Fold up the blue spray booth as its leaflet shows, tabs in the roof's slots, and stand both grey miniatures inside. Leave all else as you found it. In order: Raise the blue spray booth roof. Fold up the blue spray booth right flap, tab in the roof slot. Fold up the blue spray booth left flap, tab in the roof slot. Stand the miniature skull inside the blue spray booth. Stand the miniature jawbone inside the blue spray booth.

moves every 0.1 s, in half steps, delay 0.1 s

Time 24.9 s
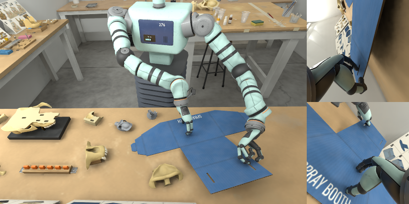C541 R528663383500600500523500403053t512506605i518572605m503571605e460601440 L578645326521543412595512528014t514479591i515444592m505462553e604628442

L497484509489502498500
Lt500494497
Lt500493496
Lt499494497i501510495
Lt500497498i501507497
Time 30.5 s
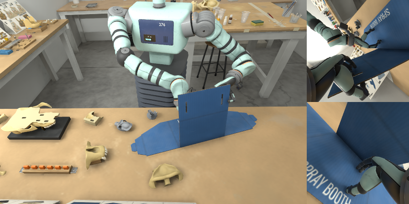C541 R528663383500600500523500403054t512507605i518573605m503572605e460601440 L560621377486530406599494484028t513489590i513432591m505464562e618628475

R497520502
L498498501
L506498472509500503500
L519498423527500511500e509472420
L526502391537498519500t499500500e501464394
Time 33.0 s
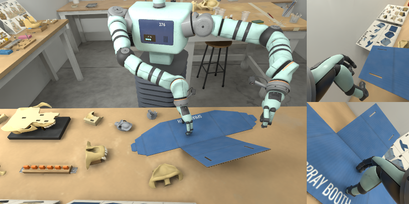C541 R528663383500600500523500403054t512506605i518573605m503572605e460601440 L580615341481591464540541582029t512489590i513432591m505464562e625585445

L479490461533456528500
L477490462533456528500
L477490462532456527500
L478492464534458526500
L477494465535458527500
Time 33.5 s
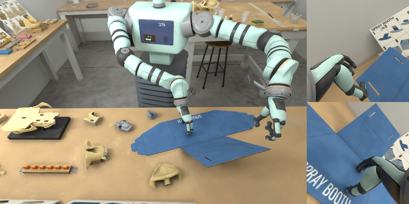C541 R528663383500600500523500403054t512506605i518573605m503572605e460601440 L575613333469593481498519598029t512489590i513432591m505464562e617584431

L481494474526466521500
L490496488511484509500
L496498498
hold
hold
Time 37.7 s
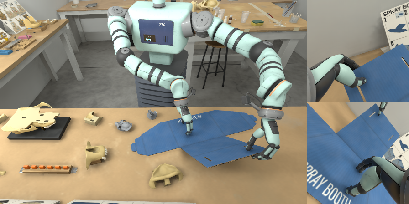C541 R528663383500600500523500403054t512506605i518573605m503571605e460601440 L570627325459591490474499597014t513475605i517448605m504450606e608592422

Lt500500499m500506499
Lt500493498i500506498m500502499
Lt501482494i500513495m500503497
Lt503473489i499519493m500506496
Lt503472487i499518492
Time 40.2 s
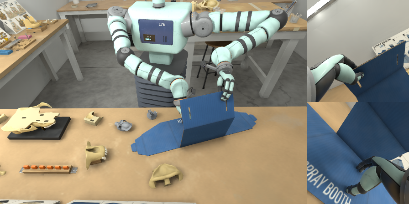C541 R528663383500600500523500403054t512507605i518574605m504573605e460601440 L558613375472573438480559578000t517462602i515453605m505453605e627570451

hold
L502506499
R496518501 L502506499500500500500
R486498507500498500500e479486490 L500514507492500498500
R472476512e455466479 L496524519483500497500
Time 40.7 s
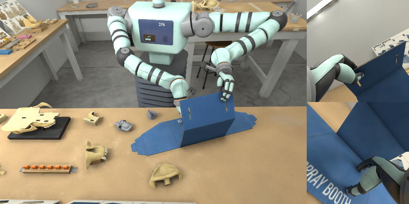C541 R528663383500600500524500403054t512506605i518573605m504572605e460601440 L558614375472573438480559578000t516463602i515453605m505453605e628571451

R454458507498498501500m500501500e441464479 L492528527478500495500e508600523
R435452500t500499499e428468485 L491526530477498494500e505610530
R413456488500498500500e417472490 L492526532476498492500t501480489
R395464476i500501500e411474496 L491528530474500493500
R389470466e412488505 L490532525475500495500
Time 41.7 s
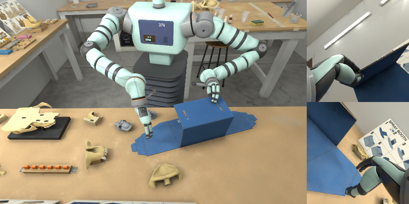C541 R484651370500600499526500403057t512505604i518574605m504575605e422590438 L555627386480541411489589544000t515465603i515454604m505452605e626609462

R440502468 L497526514488500496500
R477500491
hold
R501498502
Lt504477487
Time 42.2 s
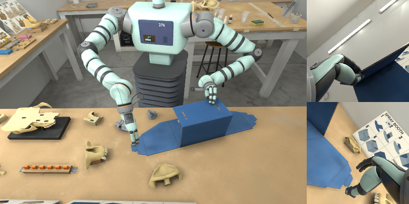C541 R470652363500600499526500403058t512505604i518574605m504575605e418591440 L554632389481531407491594533000t515465603i516454604m505451606e624615464

L498502501
R498498504 L496502501
R495498503500502500500 L494502499503502501500 B500500502
R491498504 L492504498t505477487i500512495m499512495 B500500504
R488498503500502500500 L489504498503502501500 B499500505
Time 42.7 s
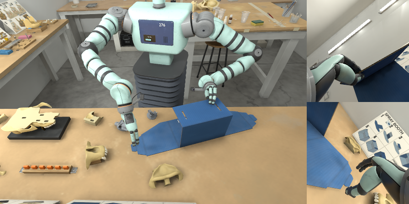C541 R471652363499600499525500403058t512505604i518574605m504575605e418591439 L554632388481531407492594533000t515465603i517454604m505451606e624615464

R485498503500504500500 L487502494504504502500 B499500507
R482496505 L484500494504504502500 B499500509
R477498505500504500500 L481502493503504501500 B499500510
R474498505500504500500 L480502492503506501500t506477486m500513494 B499500511
R472498504500504500500 L477502491503506501500 B499501513
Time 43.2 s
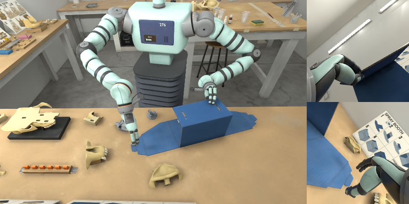C541 R471652363499600499525500403058t512505604i518574605m504575605e416591439 L554632389481531407491594533000t515465603i516454605m504451606e624617466

R470498505500506500500 L475502490503506501500 B499501514
R468496507500506500500 L475502488504506502500e490506478 B499500515
R467496508500506500500 L472502487504506502500 B499500517
R462498508500508500500 L468502488503508501500 B499500518
R462498508500508500500 L470502487503508501500t507476487 B498500519
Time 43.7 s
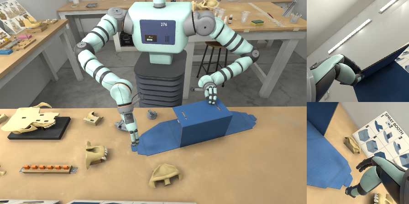C541 R471652363499600499526499403058t512505604i518574605m504575605e415590437 L554632388481531407491594533000t515465602i516454604m503451606e623619468

R459498508500508500500 L467502486503508501500 B498501520
R456498510500508500500 L464502485504508502500 B498501520
R458498509500508500500e472490512 L465502483504510502500 B498500521
R455498508500508500500 L465502483503510501500 B498500522
R451498509502510499500 L462502482503508501500 B498501523
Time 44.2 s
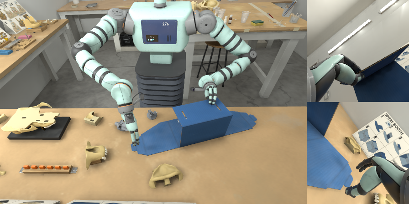C541 R471652363499600499526499403058t512505604i518574605m504575605e412589434 L554632389481531407492594533000t516465603i516454605m503450606e623623472

R451496509502510499500 L460500483504510502500e482510469 B498501523
R453498509500510500500 L462500482504510502500e485506467 B498500524
R453498509501508502500 L462502482503510501500e482508469 B498500524
R451496509501508502500 L459502482503510501500e480510470 B498500524
R451498509500510500500 L459502482504510502500e480510470 B498500524
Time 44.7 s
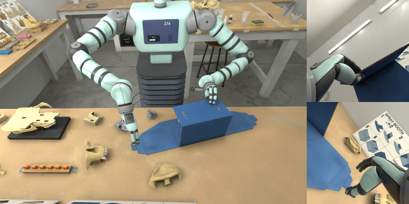C541 R471652363500600499526500403058t512505604i518574605m504575605e410588431 L554632389481530407492594532000t516465603i516454605m503450606e622625476

R452498510500510500500 L459502482503510501500t507476485i500511495m501514493 B498501524
R451498509500510500500 L459502482503510501500 B498501524
R452498508500510500500 L462502482504510502500 B498500524
R453498509500508500500 L462502482504510502500 B498500523
R453498509500508500500 L462500482503510501500 B499501523
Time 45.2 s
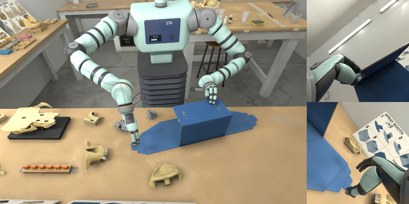C541 R471652363500600499526499403058t512505604i518574605m504575605e408587428 L554632389481531407491594533000t517465602i516454604m505450606e619628480

R455496508500508500500 L463500484503510501500 B499501522
R457498507501508502500 L465502483503508501500e485502469 B498500521
R458498509501508502500 L466502484503508501500 B498500521
R459496508500508500500 L467502486504508502500 B498500520
R464496507500508500500 L468502485504508502500 B498500519
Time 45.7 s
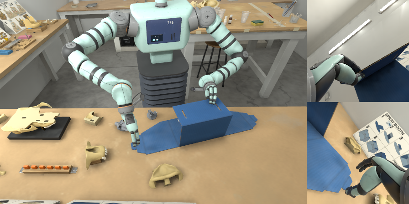C541 R471652362499600499526499404058t512505604i518574605m504575605e407585426 L555632389482531407492594533000t518465602i516454605m505450606e618629483

R464498507500508500500 L470502487503508501500 B499501518
R467498508500508500500 L472502487503508501500 B499501517
R470498505500506500500 L475502488502506503500 B498500516
R472496504500504500500 L478502488502506503500 B499500515
R474496508500504500500 L480500492503506501500 B499500513
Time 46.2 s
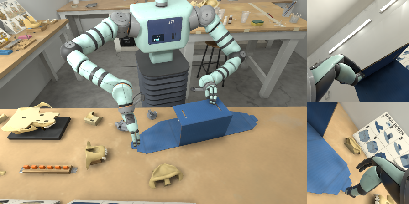C541 R472652362500600499526499404058t512505604i518574605m504575605e407584424 L555632389482530407491594532000t517465602i516454605m505450606e615630486

R477498505501506502500 L482502491503504501500e493496483 B499500511
R481498503 L484502494504504502500 B499500510
R483498504500504500500 L487502494504504502500 B499500509
R486498504 L489502495 B499500508
R491496504500502500500 L491502497501502502500 B500501506
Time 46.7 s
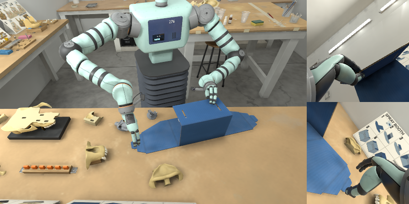C541 R472652362500600499526499403058t512505604i518574605m504575605e407583423 L555632389482531407491594533000t518465602i516453605m505450606e614630487

R492496503 L494500499 B500501504
L499502498
L500502500503500501500
hold
hold
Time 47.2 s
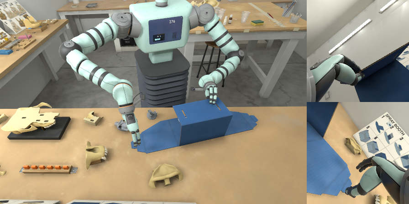C541 R472652362500600499527500404058t512505604i518574605m504575605e407583422 L555632389482531407491594533000t518465602i516453605m505450606e614630488

hold
Rm500499500 L501498502500500500500
Rt501496501i499504501m500490498
Rt500491500i497510500m500474486
Rt501487499i496512499m501465467
Rt500489499i496509498m502474463
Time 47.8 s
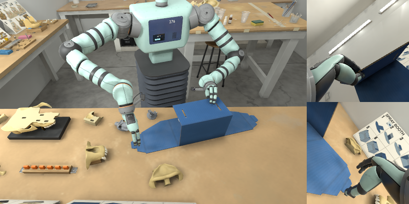C541 R472652362499600499526500404058t513501605i517580606m504562601e407583422 L555632389482530406492594532000t518464602i516453605m505451606e614630488

Rm501489474
hold
Rm500499495
Ri500502499
hold
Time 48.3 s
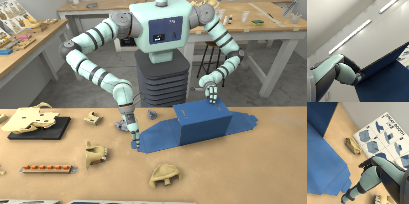C541 R472652362499600499526500404059t513490603i513587605m505537564e407583422 L555632389482530406492594532000t518464602i516453605m505451606e614630488

hold
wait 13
Lt506476486m499515492
hold
hold
Lt506476486m505518490
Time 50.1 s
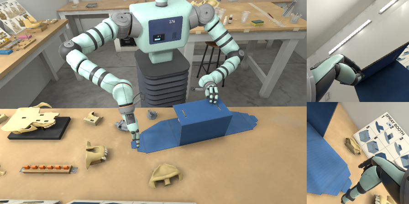C541 R472652362500600499526500404059t512490603i513585605m505536562e407583422 L555632389482530406492595532000t517465602i516454604m499450606e614630488

hold
hold
Lm502516492
hold
hold
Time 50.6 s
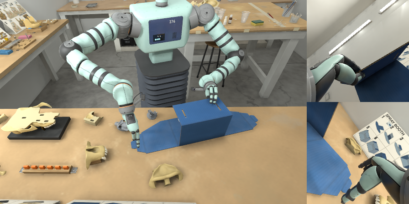C541 R472652362499600499526500404059t512490603i513585605m505536562e407583422 L555632389482530406492595532000t518465602i516454604m502451606e614630488

Lt505476486m505518490
hold
hold
L501502502
hold
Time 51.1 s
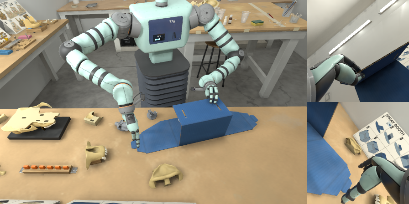C541 R472652362499600499526500404059t512490603i513585605m505536562e407583422 L555632389482530406492595532000t517465602i516454604m501450606e614630488

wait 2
R488526503500506500500t500508500i500495499 L501502504
R477554505500510500500t500512496i500489492 L500502507
R485556503t500515490i500488490
R497546502t500512487i500491487
R502538503t500507498i500497500
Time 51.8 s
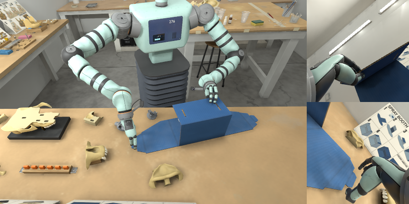C541 R469662363500600500522500403037t513505598i513572597m505536562e407588423 L555632390482530406492595532000t517465602i516454604m501450606e614630488

R502528503t500500498i500500498 Lt503475486
Rt500502498i500500499
R499510503t500507499i501492497m500500499
Rt501514498i502484495m500500497
Rt501515498i502484495
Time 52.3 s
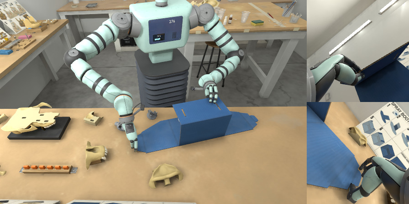C541 R469667363500600499522499403031t512509593i513570593m505536562e408592423 L555632390482530406492595532000t517465602i516454604m501450606e614630488

Rt502513496m500500497
R500504500503500501500t501509497i501493497m500500497
R499504498506500501500t501505498i500497499
R499504498506500501500t501504499i500498500m500501499
Ri500499501
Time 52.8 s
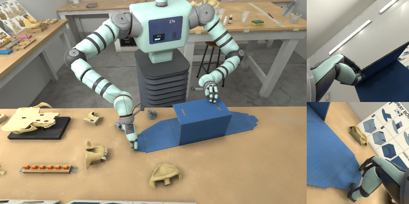C541 R469667363499600502522502403025t513512591i514563590m505536557e409591422 L555632390482530406492595532000t517465602i516454604m501450606e614630488

hold
Rm500500502
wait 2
R500496500499502506500
R500486500498502511500
R503472501497500517500i500497500
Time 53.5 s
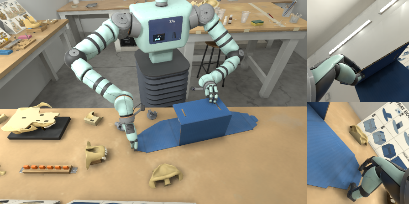C541 R469667363496600502522502402025t513513591i514564591m505537559e409591422 L555632390482530406492595532000t517465603i516454604m501450606e614630488

R507460503495500522500t500505499i501495499
R511452505494500528500t501506499i501495499
R513446506494500530500t501506499i501496499m500500499e529468478
R501498502500500500500t500499500i499500501m500500504e500502500 L501498502500500500500
R496522501503500486500t500498500i500499500 Lt502475485m503518491
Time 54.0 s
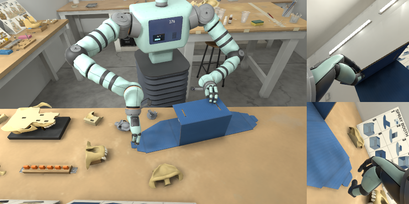C541 R470657363477597497522502402015t514520590i515558590m505537559e414585418 L555632390482530406492595531000t517465603i516454604m501451606e614630488

Rt500505499i501493498m500500501
Rt501513496i502487494m500500497 Lm502516492
Rt501515495i502487494m500500497 Lt503475485m499512495
Rt500496502i499507503m500500502
R497500502501500487500t499486503i497517505m500500502 L501502502502500503500
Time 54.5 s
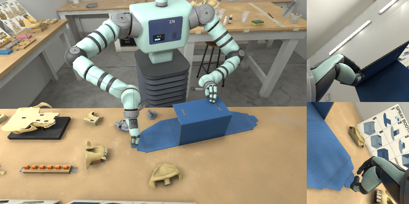C541 R469660363482598499521503402000t515531587i516547586m505537559e412588420 L555631390482529406493595531000t517464602i516454604m504451606e614630488

R493506504503502472500t497480504i497521504m500500502 L501504502505500504500m500513493
R494514506501502473500t499487502i498515502m500500501 L501504502505500504500
R496522505499500484500t499491501
R499524503500500493500t500495501m500500501 L501502502
R501522502
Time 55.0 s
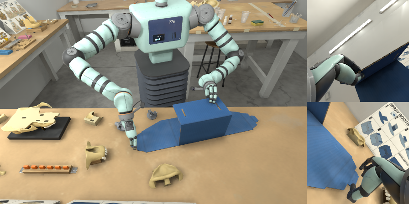C541 R469665364499600500521500402031t513510592i513570592m505537562e407590423 L555632390482530406491594532000t516464602i516454604m504451606e614630488

R501514502
hold
hold
Rt500501500i500498499
R501502502t501507498i501493499
Rt501509499i501494500
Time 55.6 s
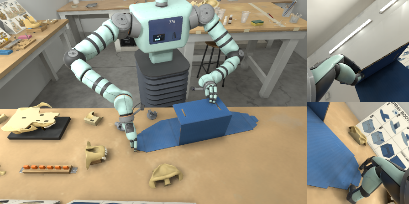C541 R469667364500600500521500402033t513508592i513571592m505537562e408592423 L555632390482530406491594532000t516464602i516453604m504450606e614631488

R501502502t501507499i501494499m500500499
Rt500507499i501493498m500500497
Rt500502499i500496499
hold
Rt500503500m500500499
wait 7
R501492502499500506500
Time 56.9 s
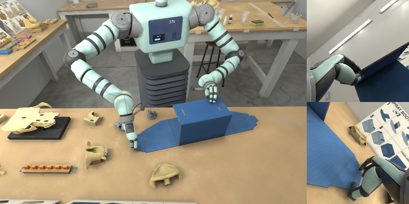C541 R469667364500600500521500402025t513514590i513565591m505537559e408592423 L555632390482530406491594532000t516464602i516453604m504450606e614631488

R501482502498500511500
R504470502497500517500
R507462503495500522500t501504499i501495499 Lt504476485m500515492
R509454503494500528500
R512446504494500530500t501506498i501494499m500500499
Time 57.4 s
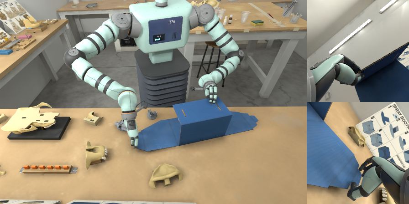C541 R469662364488599497521500402024t513514591i513565591m505537559e410590421 L555632390482530406491594532000t516464602i516454604m503450606e614631488

R518442505493498533500e537470476 Lm503517491
R522440507493498536500t500508498i501493498m500500498
R527442508493500536500 Lm504518490
R532446508493502536500t500509498i501491498
R533450507492500534500
